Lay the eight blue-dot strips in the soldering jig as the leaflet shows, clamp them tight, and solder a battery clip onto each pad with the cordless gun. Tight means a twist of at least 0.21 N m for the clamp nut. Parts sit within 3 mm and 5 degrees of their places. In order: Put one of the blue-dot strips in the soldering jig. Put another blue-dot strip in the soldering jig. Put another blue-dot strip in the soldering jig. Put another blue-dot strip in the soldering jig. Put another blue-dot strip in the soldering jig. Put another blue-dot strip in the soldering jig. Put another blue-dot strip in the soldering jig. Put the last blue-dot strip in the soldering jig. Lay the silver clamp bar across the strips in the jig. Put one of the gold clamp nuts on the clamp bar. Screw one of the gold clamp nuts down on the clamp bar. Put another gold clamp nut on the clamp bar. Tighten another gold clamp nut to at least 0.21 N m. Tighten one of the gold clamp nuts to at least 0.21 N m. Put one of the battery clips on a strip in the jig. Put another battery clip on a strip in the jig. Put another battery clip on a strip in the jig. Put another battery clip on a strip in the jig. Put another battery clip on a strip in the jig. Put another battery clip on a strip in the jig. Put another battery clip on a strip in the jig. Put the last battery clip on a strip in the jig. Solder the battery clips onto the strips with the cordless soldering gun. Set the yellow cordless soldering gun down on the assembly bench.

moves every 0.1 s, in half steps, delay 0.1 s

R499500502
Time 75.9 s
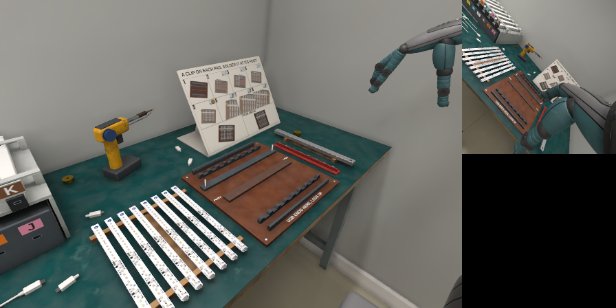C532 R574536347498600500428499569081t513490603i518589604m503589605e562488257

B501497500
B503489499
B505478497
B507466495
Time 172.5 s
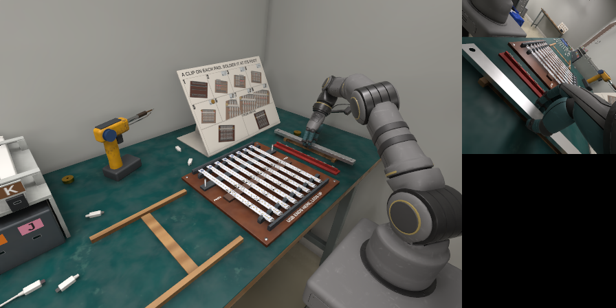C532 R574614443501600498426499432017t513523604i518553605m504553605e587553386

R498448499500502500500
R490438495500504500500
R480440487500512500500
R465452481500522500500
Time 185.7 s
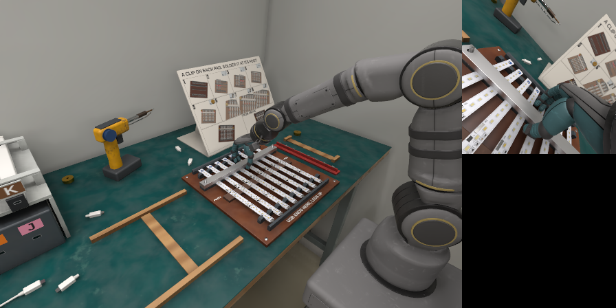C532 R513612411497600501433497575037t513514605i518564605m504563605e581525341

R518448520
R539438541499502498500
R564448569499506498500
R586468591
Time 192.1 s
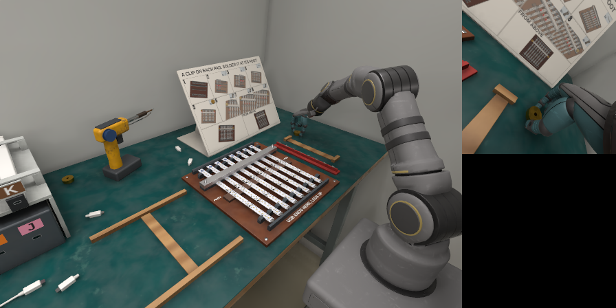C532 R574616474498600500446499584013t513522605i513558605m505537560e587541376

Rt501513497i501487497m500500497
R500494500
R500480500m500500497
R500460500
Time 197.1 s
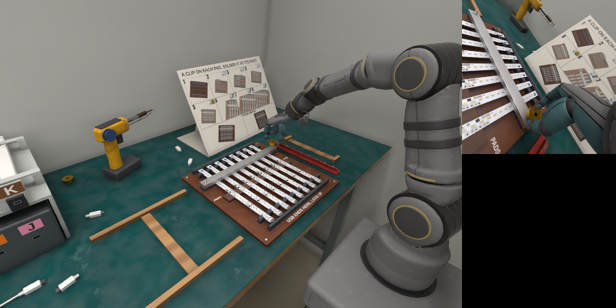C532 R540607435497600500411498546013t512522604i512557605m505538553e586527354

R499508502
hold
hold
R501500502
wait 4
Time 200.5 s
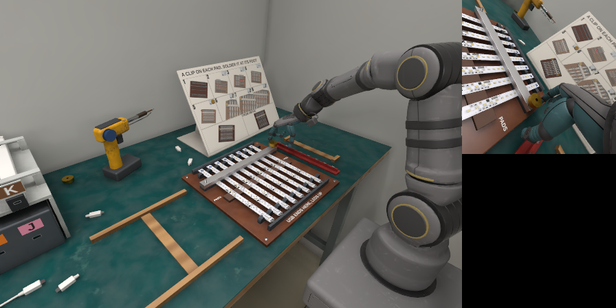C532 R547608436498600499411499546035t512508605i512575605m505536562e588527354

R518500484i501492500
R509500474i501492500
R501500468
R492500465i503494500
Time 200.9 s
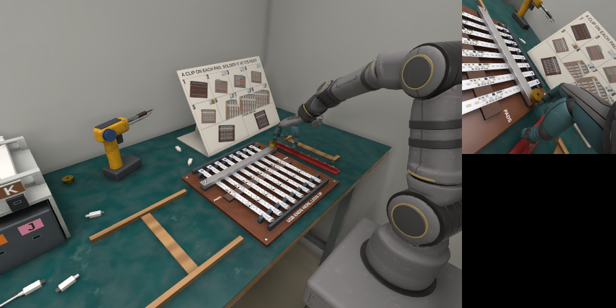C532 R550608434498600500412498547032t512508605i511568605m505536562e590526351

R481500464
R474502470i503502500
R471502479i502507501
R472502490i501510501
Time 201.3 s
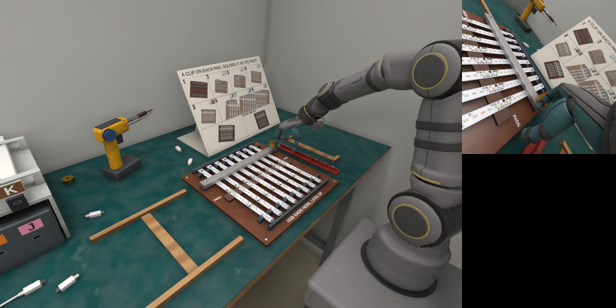C532 R548608429498600499411498546027t512508605i514560604m505536562e590525348

R473502500i501512501
R476502509i500512500
R481500520i500511500
R489500526i499509500
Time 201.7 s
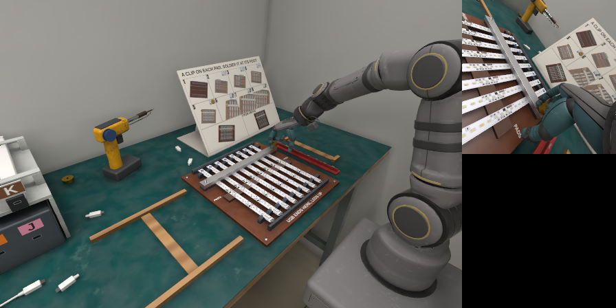C532 R544608429498600499411499546032t512508605i516570605m505536562e589525349

R499500532
R507500531
R515500529i498499500
R520500525i498497500
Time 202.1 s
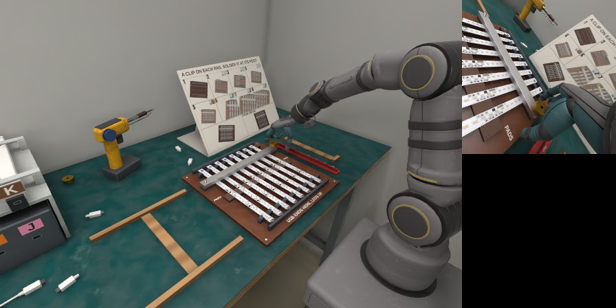C532 R544608433498600499411499546036t512508605i515578605m505536562e588526352

R523500520i498495500
R524500512i498493500
R526500503i498491500
R521500492i499491500
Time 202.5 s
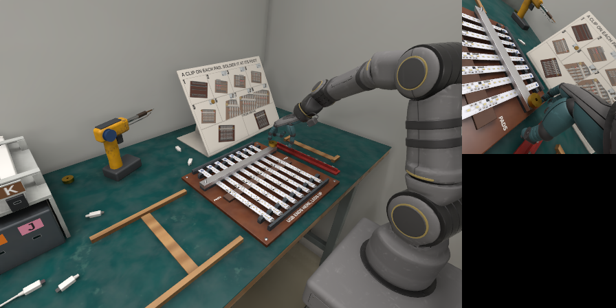C532 R548608436498600499411499546035t512508605i512574605m505536562e588527354

R516500483i500493500
R508500477i501493500
R502500470
R490498465i502494500
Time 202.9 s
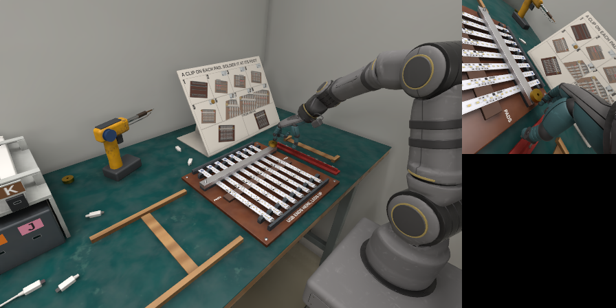C532 R550608434498600500412498547032t512508605i511569605m505536562e590526351

R481500464
R474500468i502502501
R470502478i502507501
R471502488i502510501
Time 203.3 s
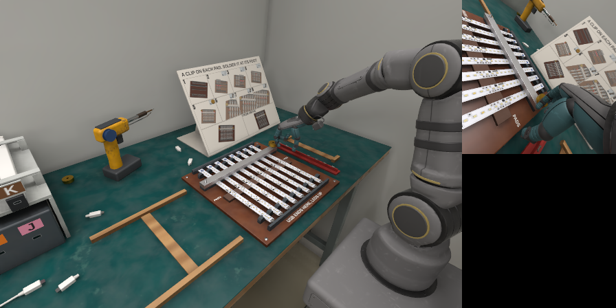C532 R548608429498600499411498546028t512508605i513561605m505536562e590525348

R473502500i501511501
R476502509i500512501
R483502520i499511500
R491502526i499509499
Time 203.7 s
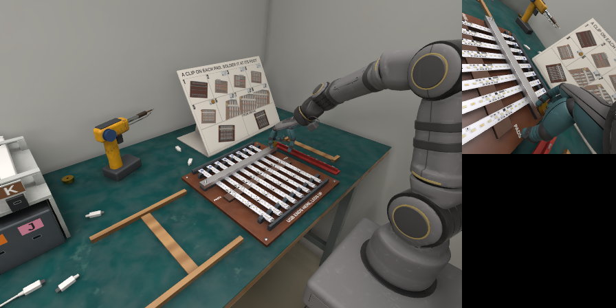C532 R544608429498600499411499546032t512508605i515570606m505536562e589525349

R499500532
R506500534
R514498533i498501500
R519498530i498498500
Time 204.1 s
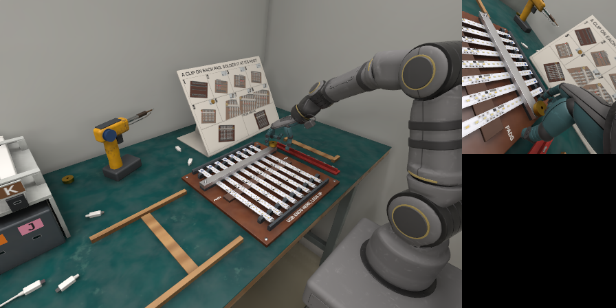C532 R544608433498600499411499546037t512508605i515578605m505536562e588526352

R523498522i498495500
R524500512i498494500
R524500503i498493500
R521500492i499493500
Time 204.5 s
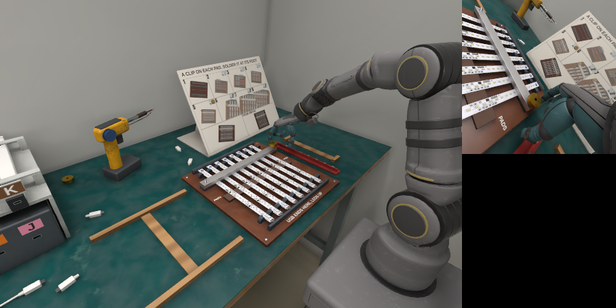C532 R548608436498600499411499546035t512508605i511575605m505536562e588527354

R514500483i500493500
R508500477
R502500470i502493501
R492500467i503494501
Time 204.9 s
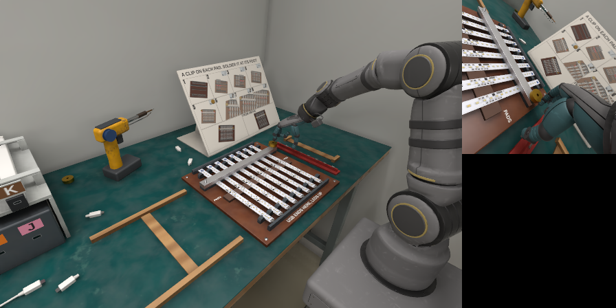C532 R550608434498600500412498547032t512508605i511570605m505536562e590526351

R483500463
R474502468i502501501
R470502478i502506501
R469502488i501509500
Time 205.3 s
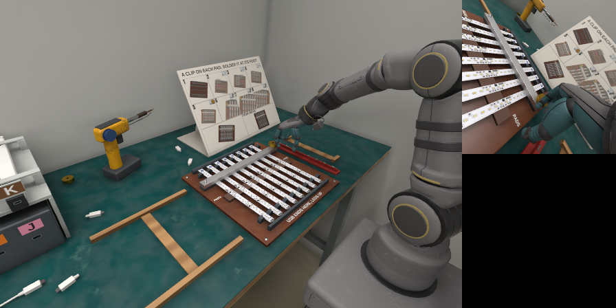C532 R548608429498600499411498546028t512508605i513561606m505536562e590525348

R473502500i501511500
R478502509i500512500
R483502520i499511500
R491500526i499509499
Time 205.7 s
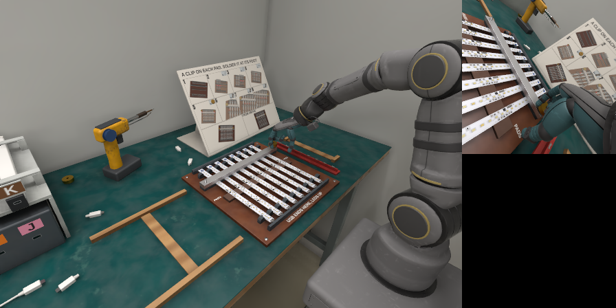C532 R544608429498600499411499546032t512508605i515570606m505536562e589525349

R497500532i499507499
R503500530
Ri498501500
Ri498498500
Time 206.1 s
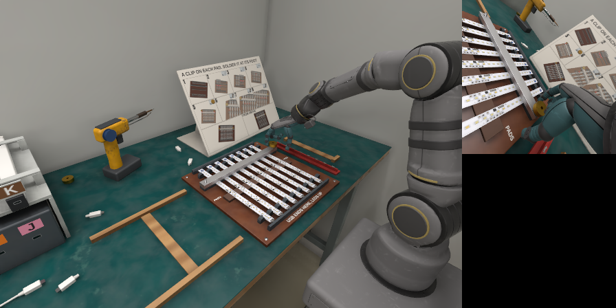C532 R544608433498600499411499546036t512508605i514578605m505536562e588526352

Ri498495500
Ri498494500
Ri498494500
Ri499493500
R506500505i499492500
R514498511i500491500
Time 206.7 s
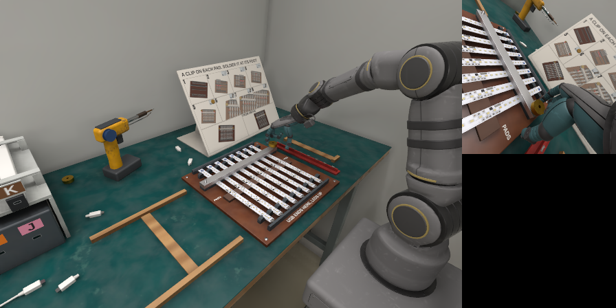C532 R544608433498600499411499546035t512508605i512576605m505536562e588526352

R521498515i500491500
R525498515i500490501
R528498510i501489501
R528500502i502488501
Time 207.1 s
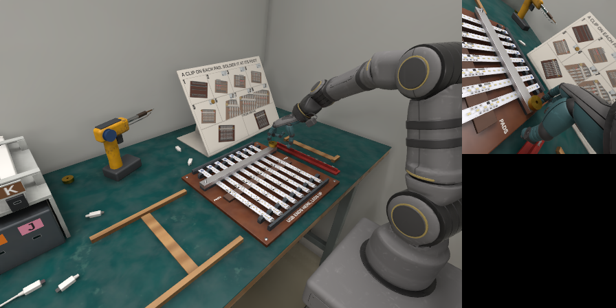C532 R547608436498600499411499546034t512508605i511574605m505536562e588527353

R522500491i502489500
R518500482
R509500474
R502500470i502497500
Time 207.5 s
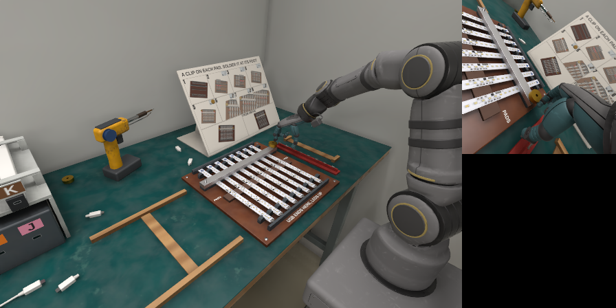C532 R550608434498600499411498546030t512508605i512565605m505536562e590526352

R491500469i502499500
R482500468i502502500
R477500473i502505500
R473500479i501508501
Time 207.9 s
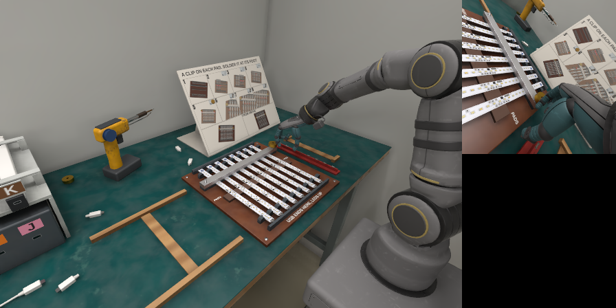C532 R549608429498600499411498546028t512508605i514561605m505536562e590525348

R472500490i501510501
R472500498i500511501
R476500509i499512500
R482500518i499511500
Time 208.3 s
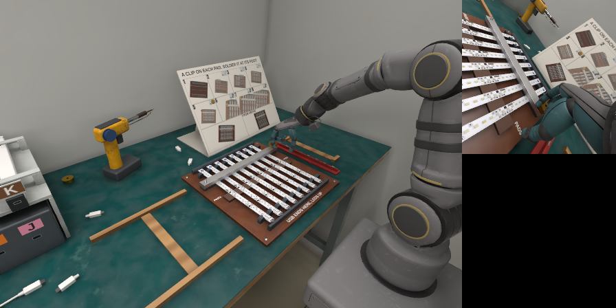C532 R545608428498600499411499546031t512508605i515567606m505536562e590525348

R489500526i499510499
R496500530i498507499
R505500532
R514500531i498501500
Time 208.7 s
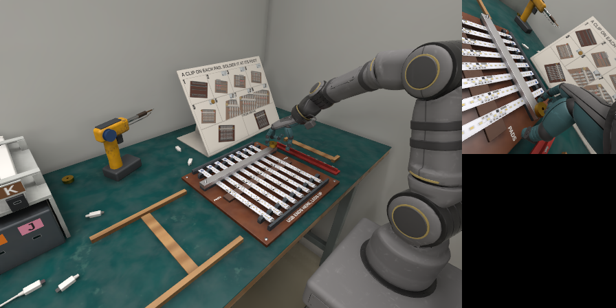C532 R544608432498600499411499545036t512508605i515578605m505536562e588526351

R520500532i498497500
R523500529i498495500
R515494523i498493500
R499484511i499493500
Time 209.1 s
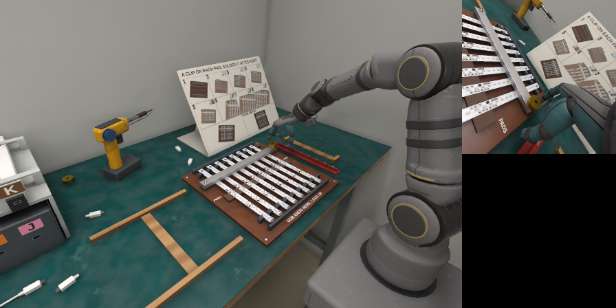C532 R547608436498600499411499546035t512508605i512575605m505536562e588527354

R480478502i500496500
R465482494i501498501
R460488493
R465494494
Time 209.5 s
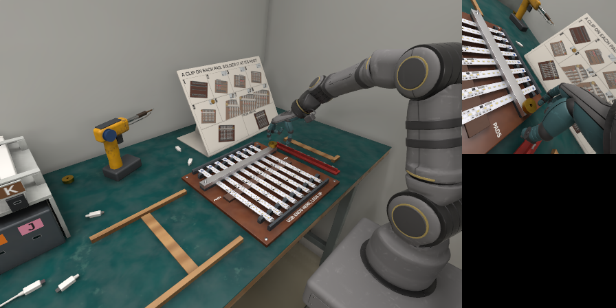C532 R544605436498600499411499546033t512508605i512571605m505536562e588527354

R475498495
hold
R494500500
hold
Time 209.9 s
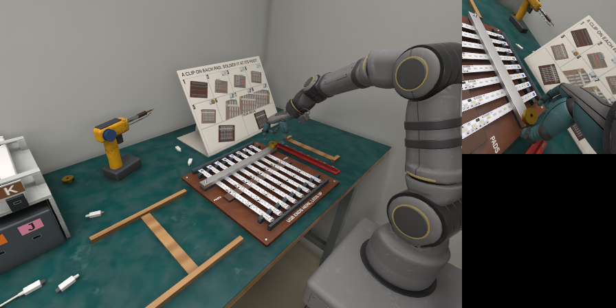C532 R540605435498600499411499546033t512508605i512571606m505536562e587527353

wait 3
Rt500498500i501503500m500500504
Rt500492500i502509500m499501517
Rt500486500i504515500m498519536
Rt501484498i504515498m498547538
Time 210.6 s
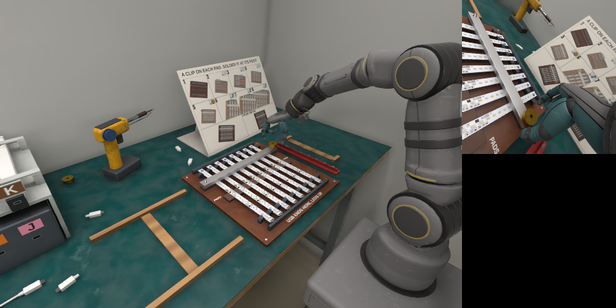C532 R540605435498600499411499546039t512504605i514576606m505536572e587527354

Rt501488498m499546526
Ri502505499m500536509
Rm500518500
hold
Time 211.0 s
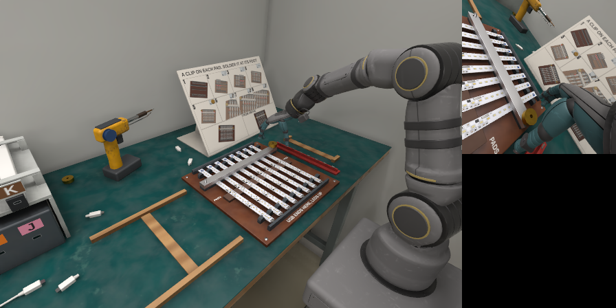C532 R540605435498600499411499546081t513490603i517589604m503584606e587527354

hold
R500482500
R499466502500502500500
R498450507497512505500
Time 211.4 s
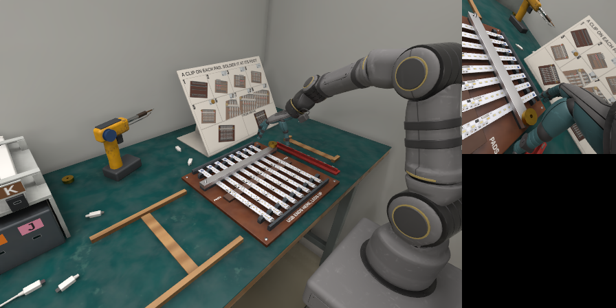C532 R540604435498600499411499546081t513490603i518589604m503589605e587527353

R498446513494524508500
R495446518491534513500
R492446523490542515500
R490446524491546519500
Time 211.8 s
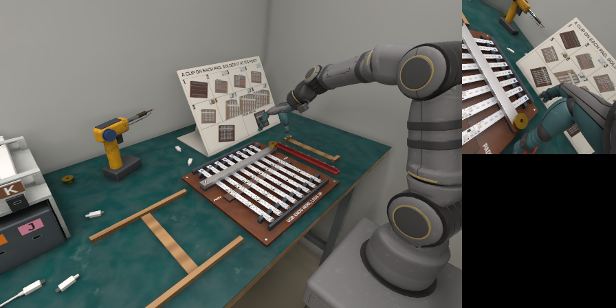C532 R539596437494600497417497556081t513490603i518589604m503590605e588526351

R489448526490548522500
R489450526490548522500
R489452526490548524500
R488456524490546524500
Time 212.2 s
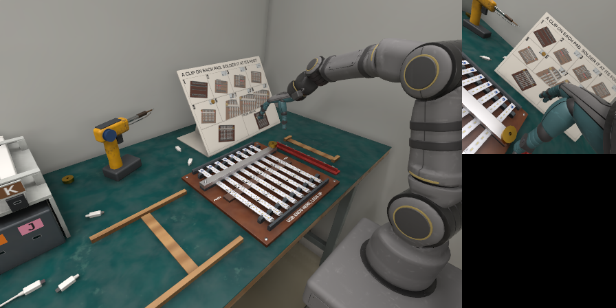C532 R538588441482598494435492575081t513490603i518589604m503590605e588525349

R488460522491546526500
R486464523491544528500
R484466524492544529500
R482468524494544529500
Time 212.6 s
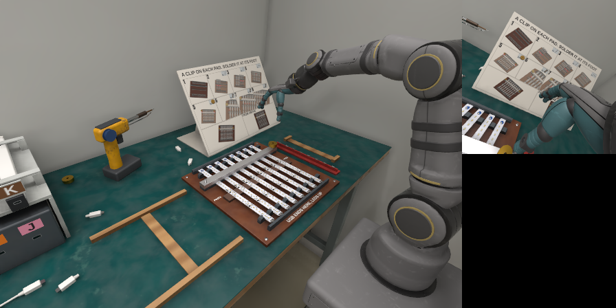C532 R536582444467594496456489589081t513490603i518589604m503590605e588525348

R482472522495544531500
R480476523495542531500
R479480521493542533500
R477484519494540535500
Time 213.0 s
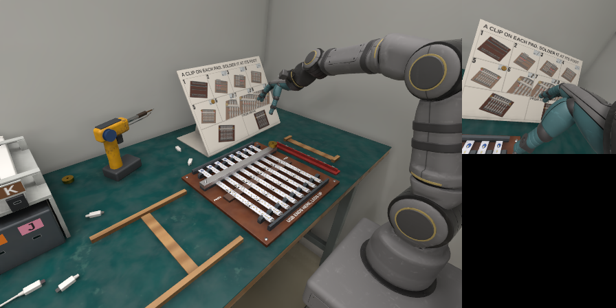C532 R533578447452588502480487597081t513490603i518589604m503590605e588525347

R474490518494540535500
R474496516496538537500
R474502516496538537500
R472510512499538538500
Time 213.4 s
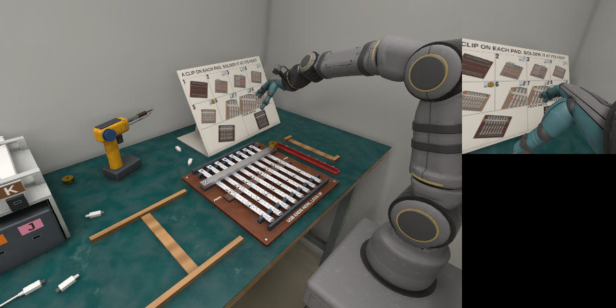C532 R528576450438578511503488599081t513490603i518589604m503590605e587525346

R469514509499536540500
R468524503500534542500
R466534498502534541500
R467546489502534541500e511504524
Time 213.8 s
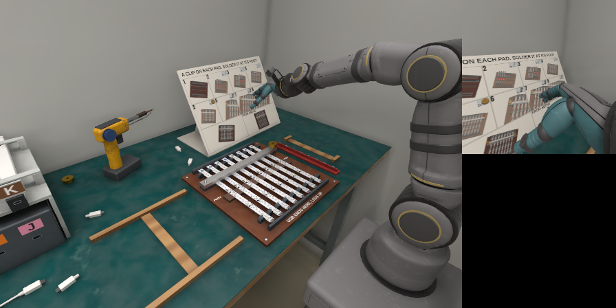C532 R523578451426563524524492597081t513490603i518589604m503590605e586525347

R468554478504532543500e508506527
R471562465506528542500e504508528
R472562454510522541500
R477560451510516533500
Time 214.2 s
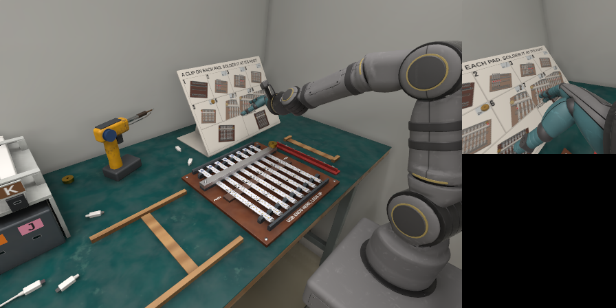C532 R517586449420546538542497591081t513490603i518589604m503590605e587526351

R484548455509512524500
R491532469
R495518483502504508500
hold
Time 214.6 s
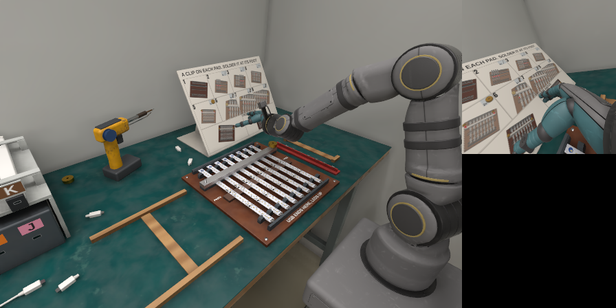C532 R514593442417533545548499588081t513490603i518589604m503590605e585527353

R500502500
hold
hold
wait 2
B500502500
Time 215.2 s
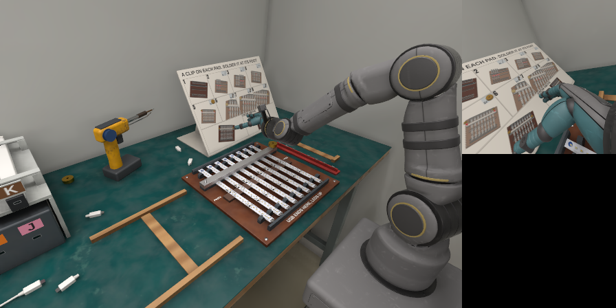C532 R514594442417532546548499588081t513490603i518589604m503590605e585527353

B501508500
B502518500
B504530501
B506541501
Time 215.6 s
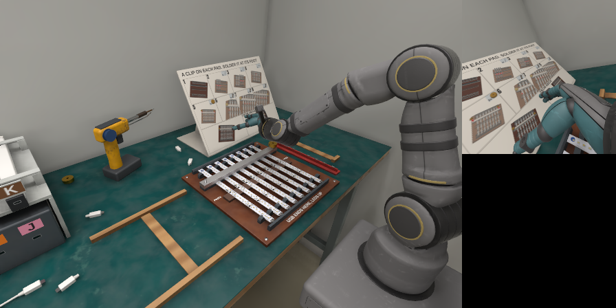C532 R509594438417532545548500588081t513490603i518589604m503590605e580527350

B507551502
B508559502
B508565502
B509569501
